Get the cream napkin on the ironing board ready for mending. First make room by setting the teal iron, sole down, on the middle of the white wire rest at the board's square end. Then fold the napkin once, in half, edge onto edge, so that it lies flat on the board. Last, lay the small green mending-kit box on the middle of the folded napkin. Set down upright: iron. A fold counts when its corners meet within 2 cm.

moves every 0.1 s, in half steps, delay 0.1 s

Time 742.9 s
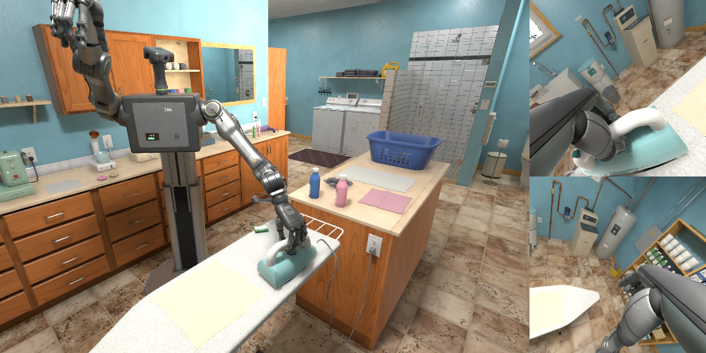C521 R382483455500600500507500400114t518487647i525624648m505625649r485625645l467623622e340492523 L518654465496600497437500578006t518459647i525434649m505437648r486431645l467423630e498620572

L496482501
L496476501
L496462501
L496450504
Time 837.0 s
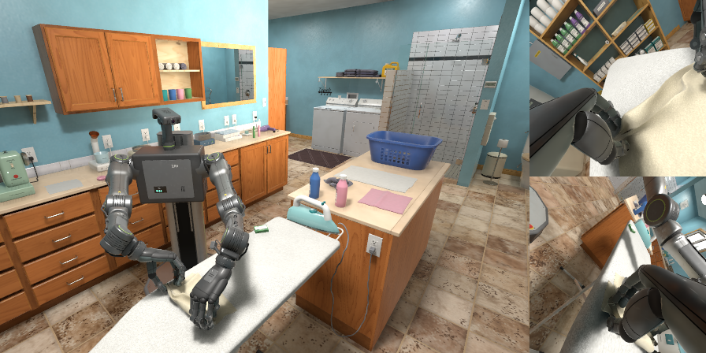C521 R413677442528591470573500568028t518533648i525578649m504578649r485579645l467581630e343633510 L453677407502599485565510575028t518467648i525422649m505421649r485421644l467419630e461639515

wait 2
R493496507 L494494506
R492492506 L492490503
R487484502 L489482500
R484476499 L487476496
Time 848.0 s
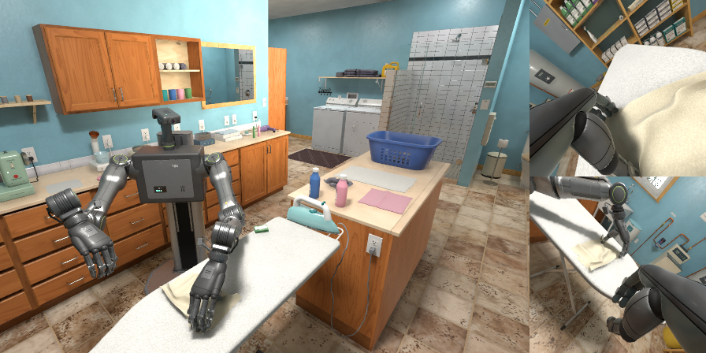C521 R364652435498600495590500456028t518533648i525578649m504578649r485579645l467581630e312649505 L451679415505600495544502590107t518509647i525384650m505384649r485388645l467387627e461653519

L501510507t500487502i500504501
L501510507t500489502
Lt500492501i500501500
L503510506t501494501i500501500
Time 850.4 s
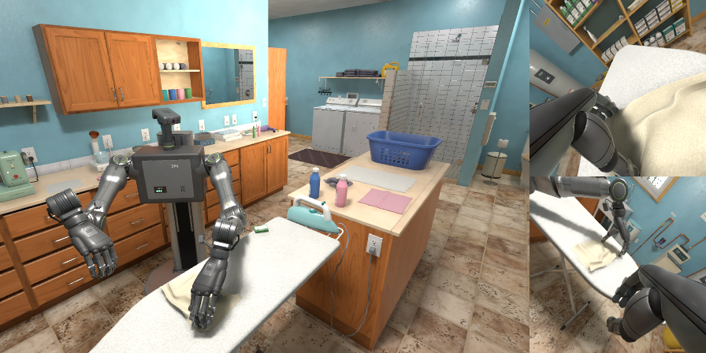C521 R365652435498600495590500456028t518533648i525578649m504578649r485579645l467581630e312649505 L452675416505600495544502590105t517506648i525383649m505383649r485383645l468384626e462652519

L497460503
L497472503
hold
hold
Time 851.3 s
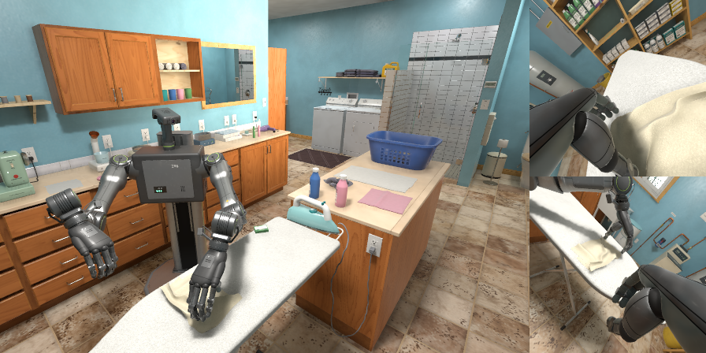C521 R365652435498600495590500456028t518533648i525578649m504578649r485579645l467581630e312649505 L451669417505600495544502590100t518504648i525386649m505386649r485386645l468388628e462650518

L461496529501508501500t500490500i500510500m500511500r500510500l500509502
L454496533501508501500t500490500i500510500m500511500r500510500l500510501
L448496536501510501500t500491500i500510500m500511500r500511500l500510500
L447496537501510501500t500491500i500511500m500511500r500511500l500510500
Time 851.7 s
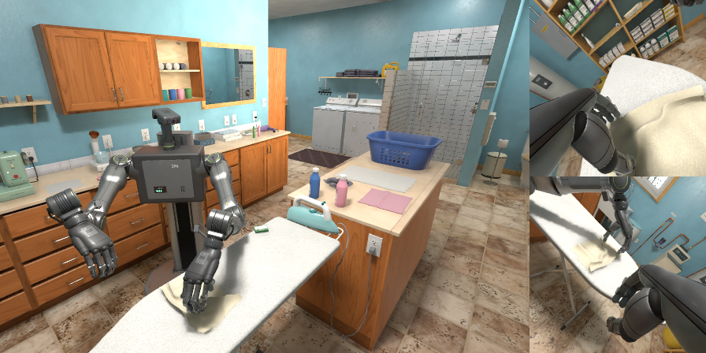C521 R365652435498600496590500456028t518533648i525578649m504578649r485579645l467581630e312649505 L445669421504600495548502588074t518491648i525399649m505400649r485399645l468401630e462654519

L448494536501510501500t500491500i500511500m500511500r500511500l500510500
L447494537501510501500t500491500i500511500m500511500r500511500l499509500
L447496537501510501500t500491500i500505500m500505500r500505500l499503500
R497498503 L447496537501510501500t500490500i500505500m500505500r500505500l500502500
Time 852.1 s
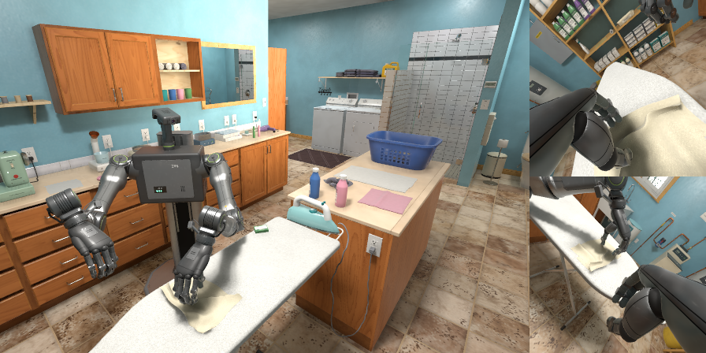C521 R365652435498600496590500456028t518533648i525578649m504578649r485579645l467581630e312649505 L436669427503600495553502585049t518480649i525413649m505414649r485413645l467413630e459659520

L448494536501510501500t500498499m500501500r500503500
L448494536501510501500t500494498i500507499m500504499
L448496536501510501500t500498500i500502500m500501500
L450496537501510501500t500496500i500502500
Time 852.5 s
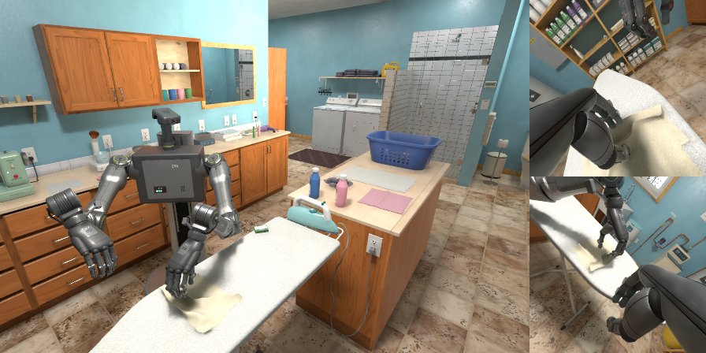C521 R365652435498600496590500456028t518533648i525578649m504578649r485579645l467581630e312649505 L428668432503600495558502582037t518473647i525419649m505417649r485416645l468414630e456663521

L451498536501510501500t501492499i500503499m500501500
L452500535501510501500t500499500i500499500m500501500
L457506530501510501500m500500501
L461512529501510501500t499504501m500499500
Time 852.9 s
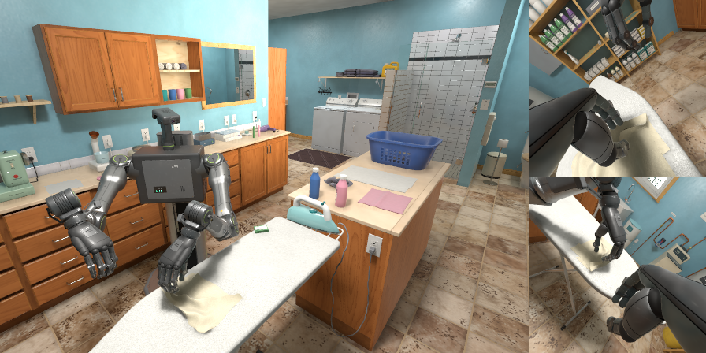C521 R365652435498600496590500456028t518533648i525578649m504578649r485579645l467581630e312649505 L420668437502600496562502578032t519468647i525420649m505418649r485416645l468414630e453667522

L469518523
L478522517501506501500
L485526513
L490528507
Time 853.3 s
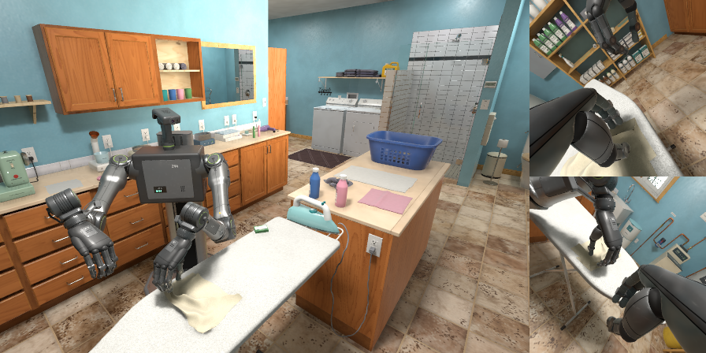C521 R364652435498600496590500456028t518533648i525578649m504578649r485579645l467581630e312649505 L415672441501600496565502576036t518471648i525418649m505417649r485416645l468414630e449671523

L496526504
L497524503
L499518501
L499512501
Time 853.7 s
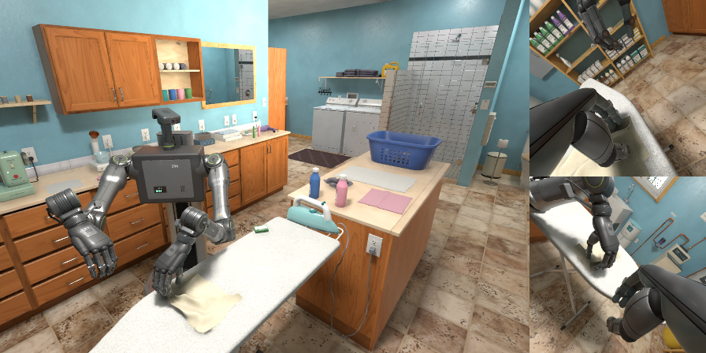C521 R365652435498600495590500456028t518533648i525578649m504578649r485579645l467581630e312649505 L414676441501600497566502575036t518471648i525418649m505417649r485416645l468414630e449674524

L500506503
hold
hold
hold
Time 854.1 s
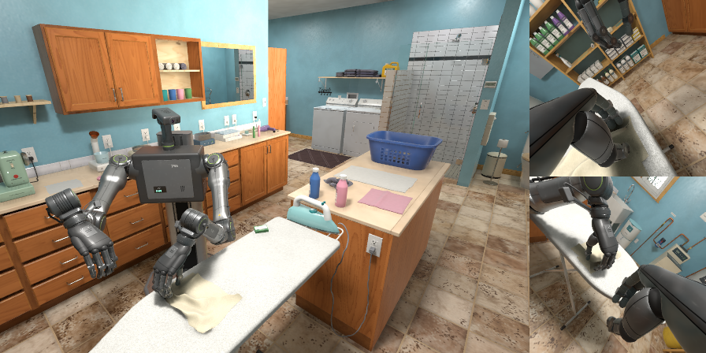C521 R364652435498600495590500456028t518533648i525578649m504578649r485579645l467581630e312649505 L414677441501600496566502575036t518471648i525418649m505417649r485416645l468414630e449675525

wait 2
L500500503
L500506503
L500512503
L501516501
L501518501
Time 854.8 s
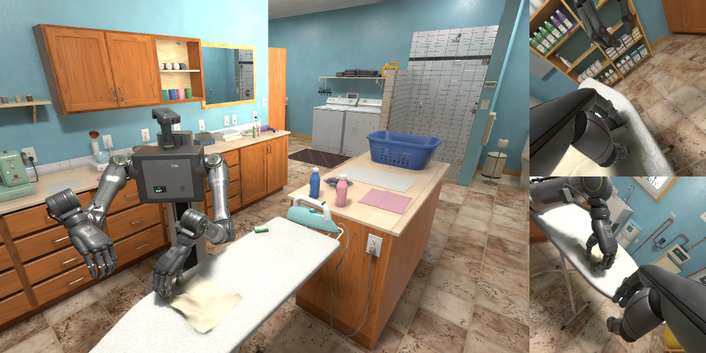C521 R364652435498600495590500456028t518533648i525578649m504578649r485579645l467581630e312649505 L414678441501600496566503575036t517471648i525418649m505417649r485416645l468414630e448675525

hold
L500514500
L501510501
hold
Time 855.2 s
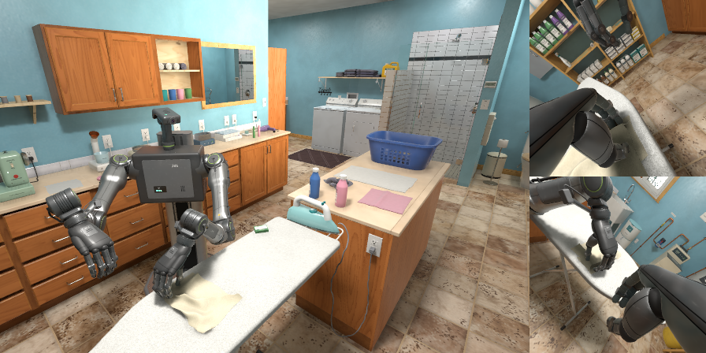C521 R364652435498600495590500456028t518533648i525578649m504578649r485579645l467581630e312649505 L414678441501600497566502575036t518471648i525418649m505417649r485416645l468414630e448675525

L501508501
Lt500501501
hold
hold
Lt500502500
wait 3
Lt500504501i500497500m500498500r500498500l500498500
Lt500508501i500494500m500494500r500494500l500494500
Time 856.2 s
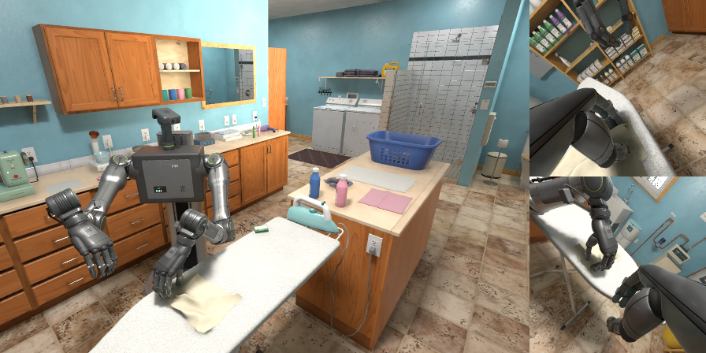C521 R364652435498600495590500456028t518533648i525578649m504578649r485579645l467581630e312649505 L414678441501600497566502575036t518471648i525418649m505417649r485416645l468414630e448675525

L503508503t501513500i500491500m500491500r500491500l500491500
L504510504t501519500i500490500m500490500r500490500l500490500
Lt501524500i500489500m500490500r500489500l500492500
L506508508t501527499i500489500m500489500r500489500l500490499
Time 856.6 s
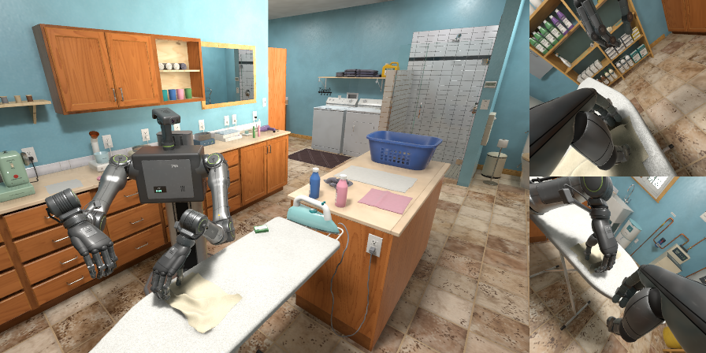C521 R364652435498600495590500456028t518533648i525578649m504578649r485579645l467581630e312649505 L414678441501600496566502575050t518476647i525409649m505408649r485408645l468405630e448675525

Lt501525499i500491500m500491500r500492500l500494500
L504508507500500500500t501519498m500495500
L506508506t500508499r500498500l500499500
L507508504t500503500l500498500
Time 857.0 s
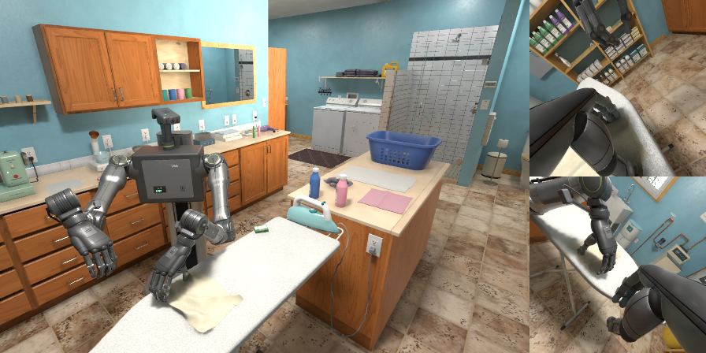C521 R364652435498600495590499456028t518533648i525578649m504578649r485579645l467581630e312649505 L414678442501600497566502575088t518503647i525397649m505397649r485397645l467395630e448676525

L507508504t500493502i500503500m500501500r500502500l500501500
L509510506t500483502i500506500m500503500r500506500l500505500
Lt500476502i500509500m500505500l500504500
L509512503l499500498
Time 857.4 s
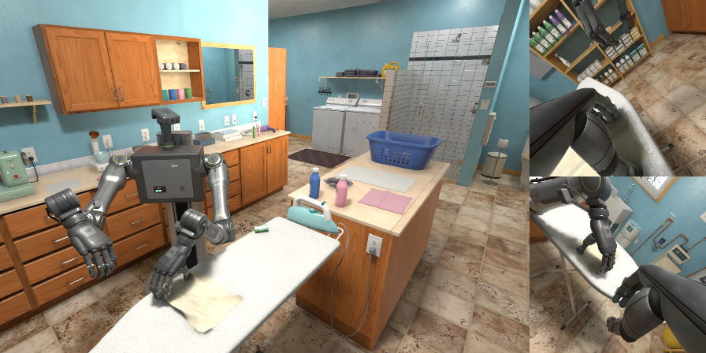C521 R364652435498600495590499456028t518533648i525578649m504578649r485579645l467581630e312649505 L414678442501600496566502575089t518504647i525397649m505398649r485398645l468400631e449676526

L507512501t501480501i500508500m500504500r500503500l499499498
L506512500t500486500i500504500m500503500r500504500l499502498
L503510500t500491500i500502500r500505500l499503499
R500500500 Lt500493500m500502500r500505500l499504500
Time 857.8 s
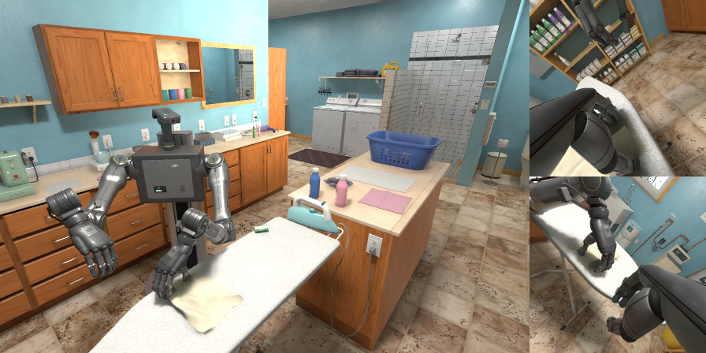C521 R365652435498600495590500456028t518533648i525578649m504578649r485579645l467581630e313649505 L415678443502600497566501575071t518492648i525405649m505403649r485403645l468402630e449676526

Lt500495500m500502500r500504500l500503500
Lt500496500r500503500
Lt500497500r500502500l500502500
Lr500502500
hold
Lt500498500i500498500m500499500r500499500l500499500
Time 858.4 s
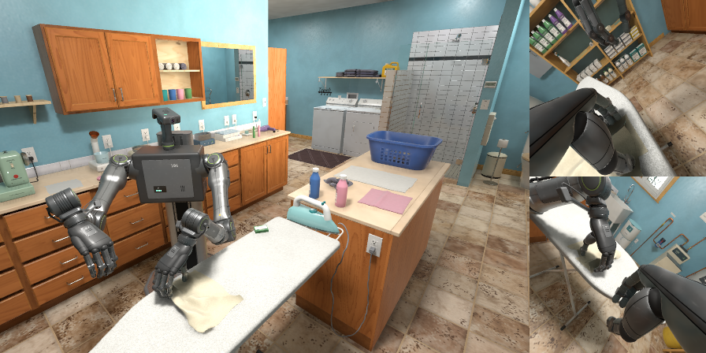C521 R364652435498600495590499456028t518533648i525578649m504578649r485579645l467581630e312649505 L415678443502600497566501575069t518492648i525406649m505405649r485410645l467407630e449676526

Lt500504501i500490501m500491501r500489501l500489500
L504510501t500510500i500486500m500482500r500479500l500480497
L506510503t500512500i500482500m500482500r500478499l500480495
R500500500 L507510504t500514499i500487499r500485499l500488496
L507508507t500514499
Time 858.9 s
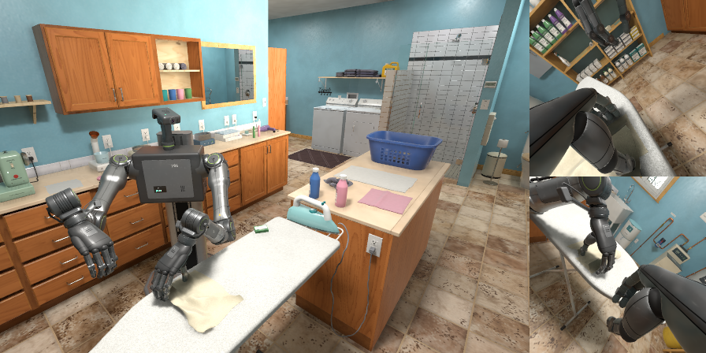C521 R364652435498600495590500456028t518533648i525578649m504578649r485579645l467581630e312649505 L415678443502600497566501575087t518495649i525391650m505389649r485390645l467389628e449676526

Lt500510498i500498500
L509510506t500505499
L510510504
R507498501 L513514504t501498500
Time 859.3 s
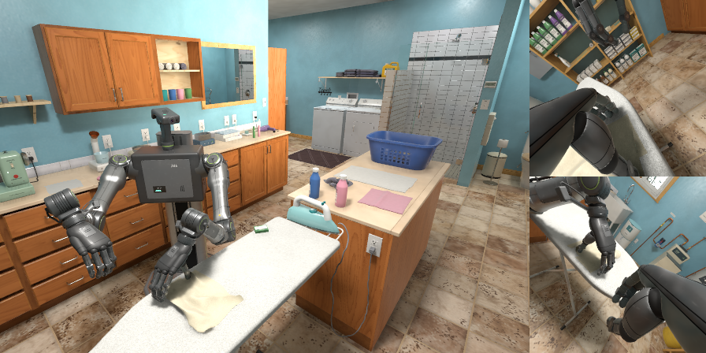C521 R363652435499600495590499456028t518533648i525578649m504578649r485579645l467581630e312649505 L415678443502600496566502575106t517509647i525384649m505385649r485384645l467384626e449676526

L514514505t501496501
R507498501 L516516504t501496501
Lt501495501
Lt501495501
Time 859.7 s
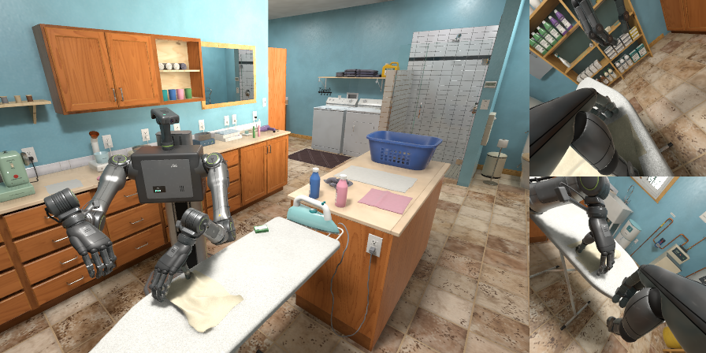C521 R363652435499600495590499456028t518533648i525578649m504578649r485579645l467581630e312649505 L415679444502600496566502575106t517508647i525384649m505384649r485384645l467384626e450677526

Lt500495501i500501500m500501500r500503500l500502501
L508516500t500493501i500503500m500503500r500506500l500504502
Ll500504502
Lt500495501
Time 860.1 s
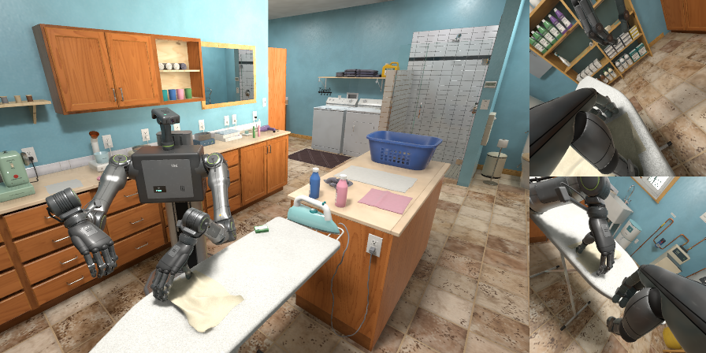C521 R364651435498600495590499456028t518533648i525578649m504578649r485579645l467581630e313649505 L416678444502600497566501575102t518505648i525386649m505384649r485387645l467385627e450676526

R501502499 L506516500r500502500l500502501
R503502500 L507516501t500496500
R504500499 Lt499497500i500499500
R503492500e501488499 L507508501t499498500e503502506
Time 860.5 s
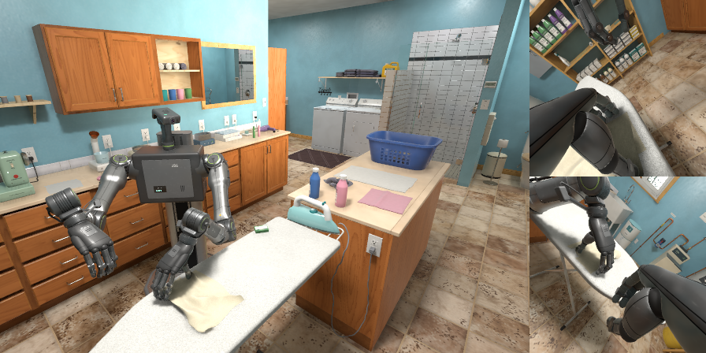C521 R364651435498600495590499456028t518533648i525578649m504578649r485579645l467581630e313649505 L416678444502600497566501575101t518505648i525387649m505385649r485390645l467389628e450676526

R504476499e501474499 L507492501t499499501i500498500m500499501r500493500l500495498e503484506
R506456500e501454499 L507470501i500498500e501464504
R503438503e501438499 L506446500m500498500e503446500
R500426506e501432499 L500428506l500498499e501436496
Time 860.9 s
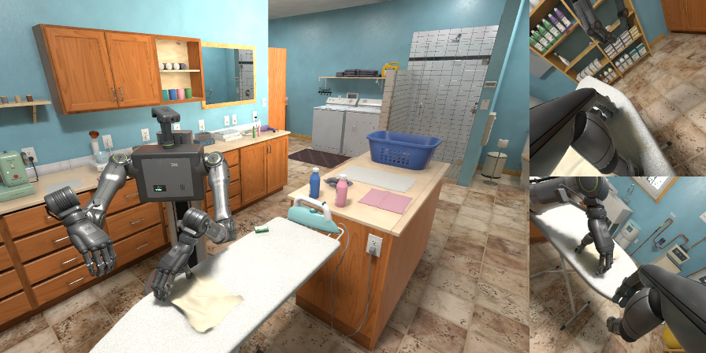C521 R364649434498600496590500456028t518533648i525578649m504578649r485579645l467581630e312646505 L416678443502600497566501575102t518505648i525385649m505385650r485385645l467385627e450675527

R497432509e501436499 L497430506m500500499e499438496
R497440506e501440499 L497438506500500500500e497440497
R497454503e501450501 L497454503e496448501
R500470500e501462501 L500470500e496462501
